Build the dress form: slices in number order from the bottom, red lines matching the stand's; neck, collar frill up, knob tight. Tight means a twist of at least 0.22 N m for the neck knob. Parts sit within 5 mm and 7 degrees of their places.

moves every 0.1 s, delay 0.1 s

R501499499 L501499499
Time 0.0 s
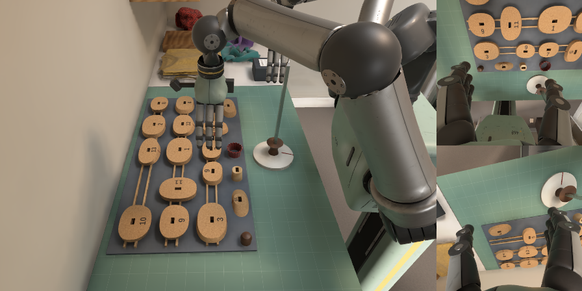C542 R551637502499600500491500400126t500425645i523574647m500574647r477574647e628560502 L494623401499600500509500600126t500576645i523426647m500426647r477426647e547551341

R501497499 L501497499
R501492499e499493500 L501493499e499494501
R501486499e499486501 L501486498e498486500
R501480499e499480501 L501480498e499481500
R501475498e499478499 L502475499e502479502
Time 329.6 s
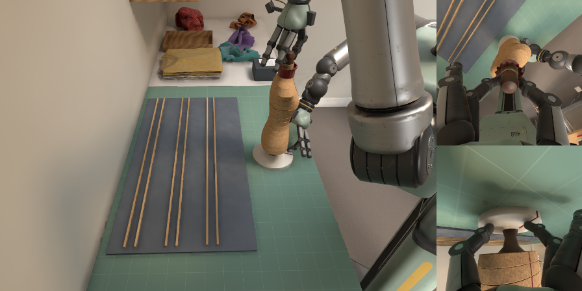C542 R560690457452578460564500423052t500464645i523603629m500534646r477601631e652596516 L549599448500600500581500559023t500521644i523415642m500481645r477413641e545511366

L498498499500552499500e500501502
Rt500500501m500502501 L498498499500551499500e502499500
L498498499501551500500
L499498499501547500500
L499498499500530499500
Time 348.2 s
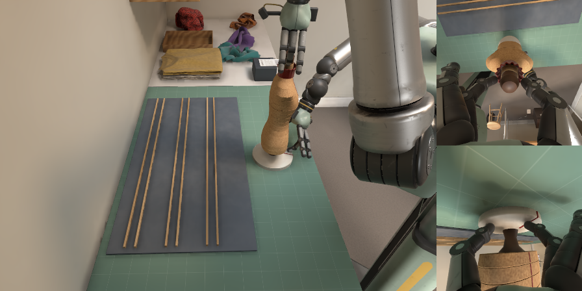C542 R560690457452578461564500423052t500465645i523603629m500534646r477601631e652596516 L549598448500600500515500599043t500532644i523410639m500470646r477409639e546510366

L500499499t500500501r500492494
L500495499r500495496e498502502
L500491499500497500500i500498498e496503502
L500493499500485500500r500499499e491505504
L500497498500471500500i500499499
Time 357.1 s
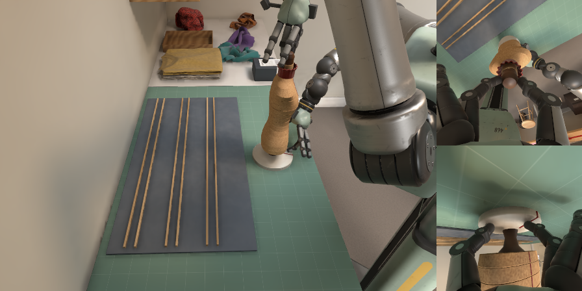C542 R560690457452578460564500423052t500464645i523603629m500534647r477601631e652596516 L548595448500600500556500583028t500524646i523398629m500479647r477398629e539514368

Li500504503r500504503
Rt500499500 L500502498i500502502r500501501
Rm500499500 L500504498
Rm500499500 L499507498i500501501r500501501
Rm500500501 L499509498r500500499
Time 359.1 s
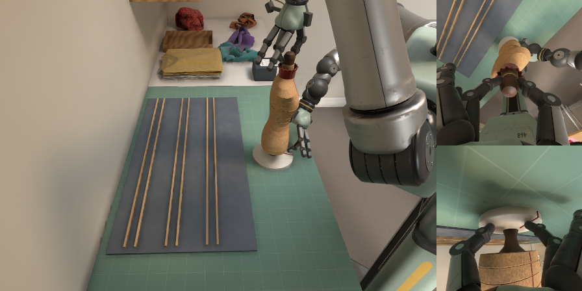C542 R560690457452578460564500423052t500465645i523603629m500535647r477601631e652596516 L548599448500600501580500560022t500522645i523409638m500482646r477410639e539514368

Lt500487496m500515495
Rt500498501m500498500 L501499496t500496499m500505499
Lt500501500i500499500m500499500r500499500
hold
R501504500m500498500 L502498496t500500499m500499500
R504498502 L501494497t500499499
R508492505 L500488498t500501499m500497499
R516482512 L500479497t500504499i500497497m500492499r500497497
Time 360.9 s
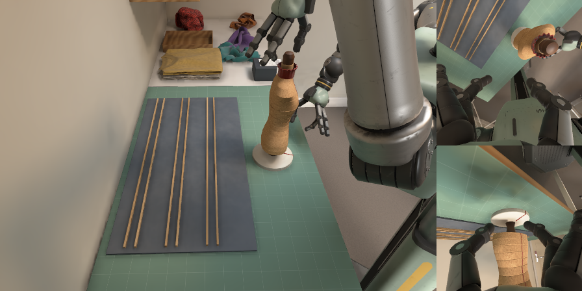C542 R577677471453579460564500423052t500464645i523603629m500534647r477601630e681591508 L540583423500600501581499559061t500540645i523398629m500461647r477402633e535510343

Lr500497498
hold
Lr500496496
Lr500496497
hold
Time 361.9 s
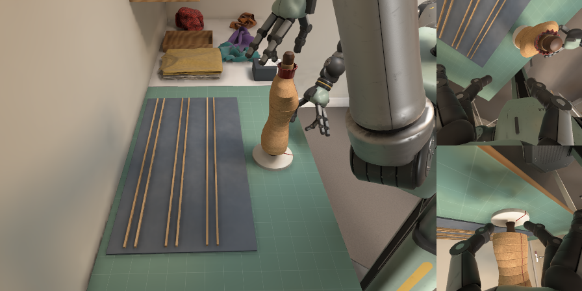C542 R577677471453579461564500423052t500464645i523603629m500534647r477601630e681591508 L540583422500600500581500559061t500540645i523398629m500461647r477398629e535510342

hold
hold
hold
hold
hold
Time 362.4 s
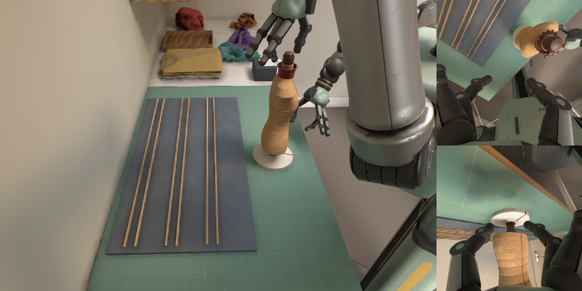C542 R577677471453579461564500423052t500464645i523603629m500534647r477601630e681591508 L540583421500600500581500559061t500540645i523398629m500461647r477398629e535510342

done
